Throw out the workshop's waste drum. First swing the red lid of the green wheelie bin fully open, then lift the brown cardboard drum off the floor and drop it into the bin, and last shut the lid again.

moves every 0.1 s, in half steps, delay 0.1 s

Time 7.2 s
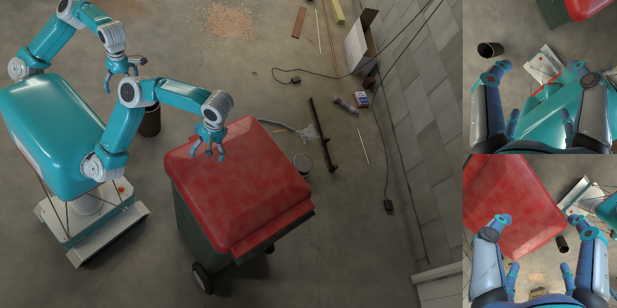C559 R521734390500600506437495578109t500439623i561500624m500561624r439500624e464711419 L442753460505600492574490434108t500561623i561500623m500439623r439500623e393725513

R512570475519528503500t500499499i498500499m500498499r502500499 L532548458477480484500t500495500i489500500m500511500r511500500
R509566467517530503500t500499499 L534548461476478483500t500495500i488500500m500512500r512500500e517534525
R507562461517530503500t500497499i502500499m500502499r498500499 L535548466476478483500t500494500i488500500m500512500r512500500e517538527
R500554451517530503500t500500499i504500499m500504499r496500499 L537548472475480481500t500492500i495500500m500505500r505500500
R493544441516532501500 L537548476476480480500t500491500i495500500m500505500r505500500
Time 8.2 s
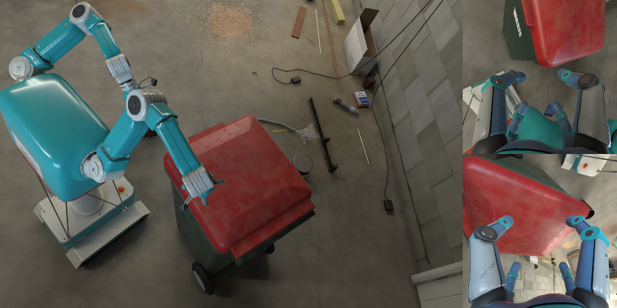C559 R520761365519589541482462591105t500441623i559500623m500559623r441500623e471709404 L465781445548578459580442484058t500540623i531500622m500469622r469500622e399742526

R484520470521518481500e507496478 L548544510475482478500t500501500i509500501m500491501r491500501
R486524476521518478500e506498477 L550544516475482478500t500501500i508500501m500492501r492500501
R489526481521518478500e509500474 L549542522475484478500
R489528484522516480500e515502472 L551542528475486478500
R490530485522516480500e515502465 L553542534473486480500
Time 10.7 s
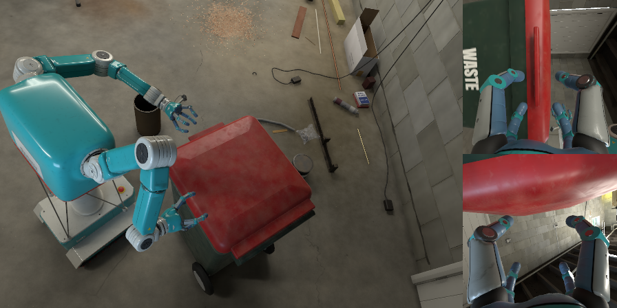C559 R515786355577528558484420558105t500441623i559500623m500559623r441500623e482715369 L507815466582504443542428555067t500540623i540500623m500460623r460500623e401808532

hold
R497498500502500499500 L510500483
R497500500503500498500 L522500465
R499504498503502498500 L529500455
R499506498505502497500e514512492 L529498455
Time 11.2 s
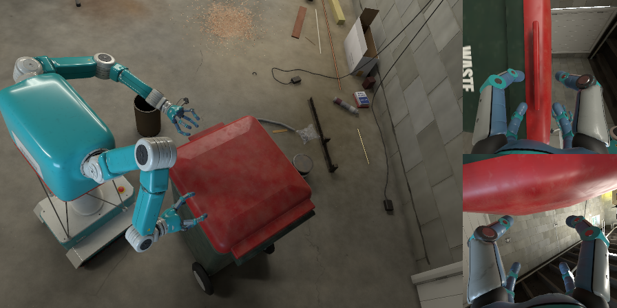C559 R514786355577526558484419557105t500441623i559500623m500559623r441500623e482715368 L511815460582504443542428555067t500540623i540500623m500460623r460500623e405809526

R498506501508502497500e520518491 L522496462
R499510498508504497500 L516492474
R497510500508506494500e512516479 L508484487
R497512500510506493500 L501478494
R497514500510506493500 L499470498
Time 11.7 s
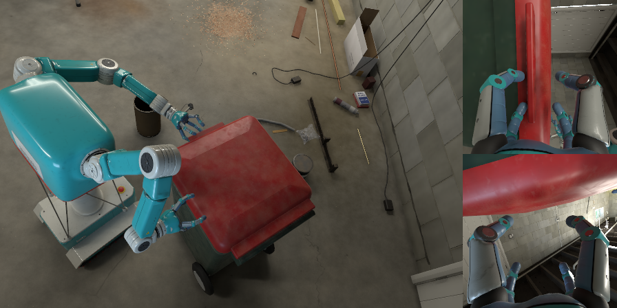C559 R514789355580519557483416552105t500441623i559500623m500559623r441500623e486719365 L515813454582504443542428555067t500540623i540500623m500460623r460500623e409807521

R497516500510504493500 L499456498497500500500
R496514498510504493500 L498434497496502498500
R496512498511504495500 L498418494496502498500
R497512500509504496500 L500404490495500496500m500504499
R497510500508504494500e512522482 L502400489m500505499e512446499
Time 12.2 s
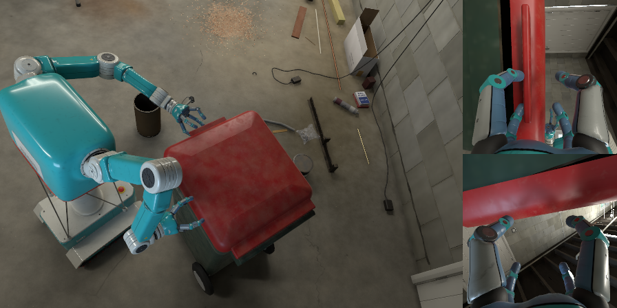C559 R514793355583509555480413545105t500441623i559500623m500559623r441500623e487724356 L516798454582503443541428556071t500540623i541500623m500456623r460500623e410800523

R497508500507504495500e516524489 L504402485496500498500e515436497
R497508500505504497500e513520491 L504408485496500498500m500506500
R497504500506502498500 L504422485494500499500m500506500
R498504497506502498500 L504436488496500498500
L503454490m500506499
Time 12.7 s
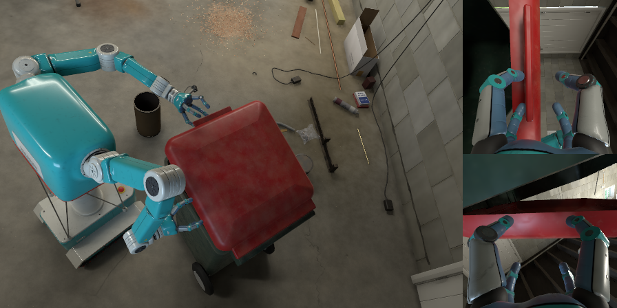C559 R514796355585502552478411540105t500441623i559500623m500559623r441500623e490730352 L518774451582499443539429559069t500540623i541500623m500458623r460500623e414783520

R497500500 L503468493497500500500m500506499
L499482496m500507499
R497498500502500499500
hold
Lm500507499
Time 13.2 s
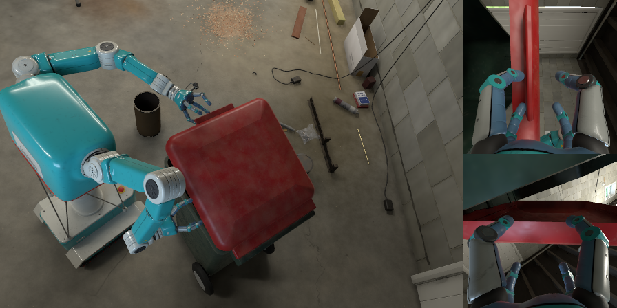C559 R514796355585501552478411539105t500441623i559500623m500559623r441500623e490730351 L518771450583498444539430559069t500540623i541500623m500458623r460500623e415781519

R502498499
R515498507 Lm500507499
R530498518
R542498529 Lm500508499
R550498533e511490534
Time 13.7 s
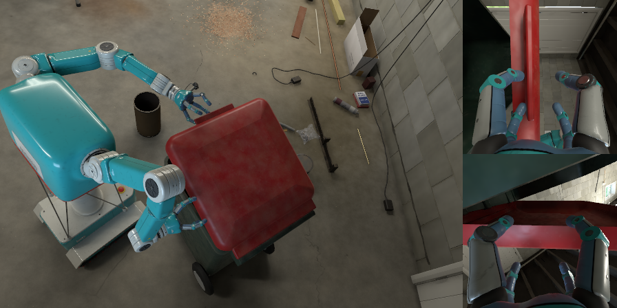C559 R519796358585501552477411539105t500441623i559500623m500559623r441500623e490729352 L518771450582498444539430559068t500540623i541500623m500459623r460500623e415781519

R541496527e514494534
R527494518501500502500
R512490506502500503500 L497494500
R504488499504498502500
R500486497505498504500 L495494506
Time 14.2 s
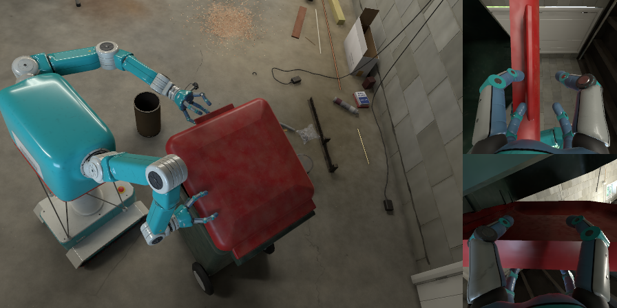C559 R527795363585502553479410537105t500440623i560500623m500559623r441500623e491726359 L518770450582498443539430559067t500540623i541500623m500460623r460500623e414781519

R501482494507498503500 L489488515
R503476493508498504500i498500501 L480462527
R505468489512498506500i496500501 L470442538498500501500m500496501
R507458485517496510500t500501501 L462470551499492508500m500494501e470484548
R511450480521494512500i494500501 L458516561500486517500
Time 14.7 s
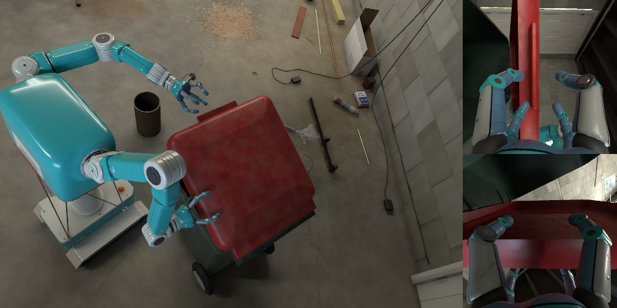C559 R528791362584501554481406530105t500440623i563500622m500559623r441500623e489724361 L513762457583499444539431560063t500540623i541500623m500464623r460500623e411775525

R518442473528492515500 L455546568499482523500
R522436465533492516500i494500501 L454562571499482523500m500498500
R523434460534492518500i494500502 L455568568500484522500e453536552
R525438456534492518500t500501500e492494506 L455570565500486522500e451524549
R529442451533494516500e506504501 L455572565500486522500e451526544
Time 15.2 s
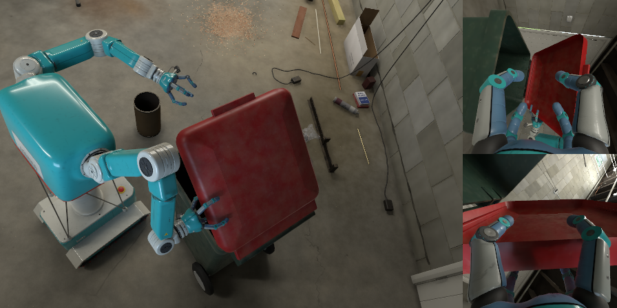C559 R534776354581496559493400502105t500441624i560500623m500559623r441500623e485718364 L502778477589516458543439567067t500540623i541500623m500460623r460500623e400785540

R531446447535494515500t500501500i495500501e502506489 L457572564502486520500e449526538
R531452444535494515500 L457574564502486520500e448522537
R532456441535496515500i495500501e503514473 L457572564500486522500
R535460439535496515500e512522475 L456572563500486522500
R537466438536496514500e518528473 L456574563500488522500
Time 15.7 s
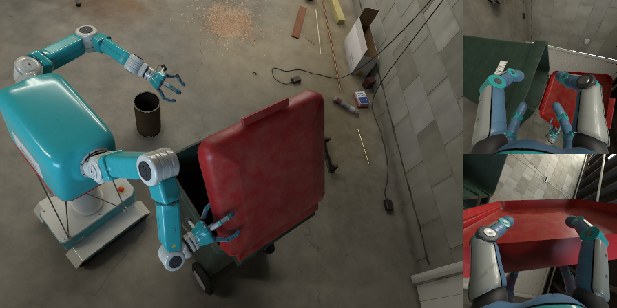C559 R543761339579487560508406468104t500441623i558500623m500559623r441500623e485721359 L488802497589536472544449573067t500540623i541500623m500459623r460500623e383793553

R537472435536498514500e517532469 L456574563502488520500
R537478435536498514500e517534469 L454574564502488520500
R539482434536500514500i498500500e520540469 L455574565500486522500
R539486434535500512500e520544469 L457572564502486520500
R536492436535500512500t500500499i499500500e516544467 L456572563502488520500
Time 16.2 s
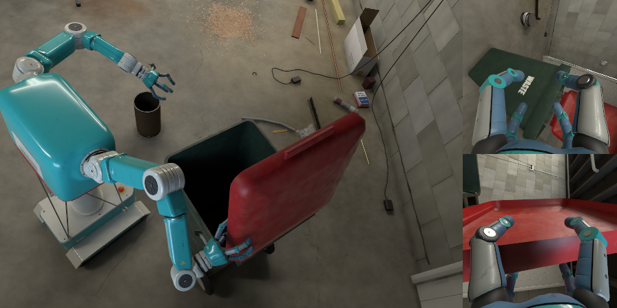C559 R553756324580479555519421442104t500441623i557500624m500559623r441500623e489728353 L477821514583552482545456578067t500540623i541500623m500459623r460500623e371796558

R534496440532502511500e513542469 L454570564500488522500
R533500445530504511500i501500500e513540474 L453572565502486523500
R529502451529504509500t500499500e512538475 L453572565503486522500
R525504456525502507500i502500500e504534475 L453572565502488520500
R521506461520502508500e504532478 L451572563502488520500
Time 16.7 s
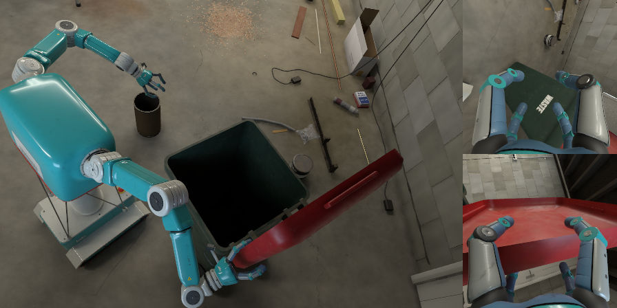C559 R563756307584472547525444421105t500441623i557500624m500559623r441500623e493741344 L463844534571570493543464583067t500540623i541500623m500459623r460500623e357798561

R519506467517504507500e506528484 L451570563502486520500
R517506471516504506500i501500499 L451570563500486522500
R513506476513502505500 L451572566500488522500
R509502484510502503500m500498500 L451570566502488520500
R508502487507502503500i501500500 L450570564503486522500
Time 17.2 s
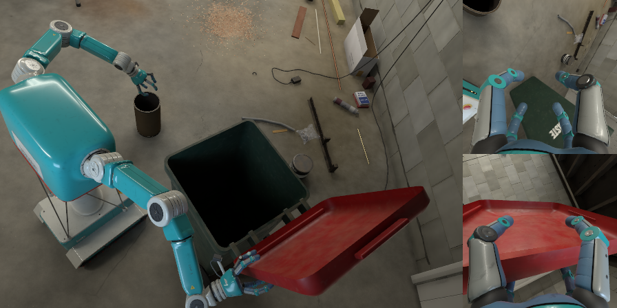C559 R567758300586471541526456414106t500440623i558500623m500560623r440500623e493747340 L450863550558581501539471587067t500540623i541500623m500459623r460500623e351800562

R505502489506502501500 L450570564503486522500
R501498494503500500500 L449570563502486523500
L449570563502486523500e505510497
L449570563503486522500
L450568564503486522500
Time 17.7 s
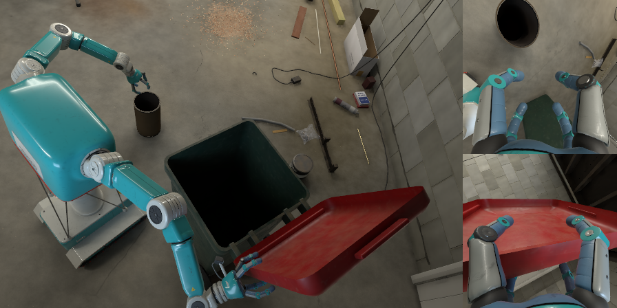C559 R568758299587470540526459412105t500440623i559500623m500559623r440500623e493748339 L436884568539592509533477591067t500540623i541500623m500459623r460500623e349803561

L448570561504486524500
L449568560504488524500
L458562551503488522500
L464554540504490519500
L477540526505492514500
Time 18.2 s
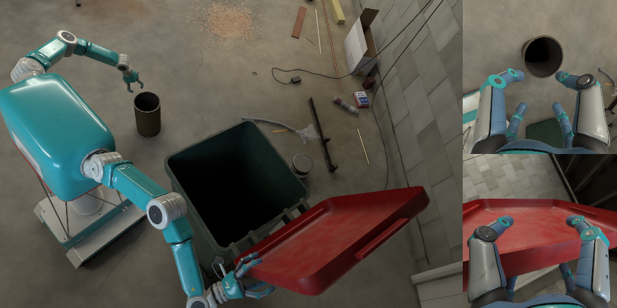C559 R568758299587470540526459412105t500440623i559500623m500559623r440500623e493748339 L422903584517597515527481594067t500540623i541500623m500459623r460500623e354811558

L488526514504496509500
L496512505502498506500
hold
hold
hold
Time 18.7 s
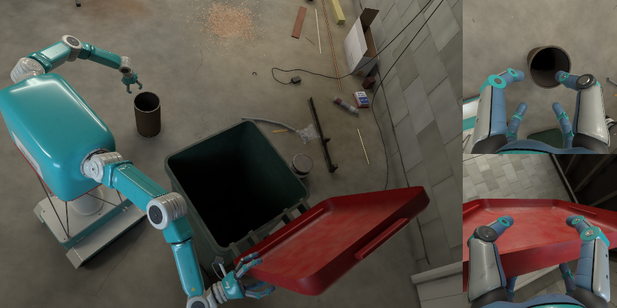C559 R568758299587470540526459412105t500440623i559500623m500559623r440500623e493748339 L420908586510598517525481595067t500540623i541500623m500459623r460500623e359815556

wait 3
L500496503
hold
hold
L500498497
hold
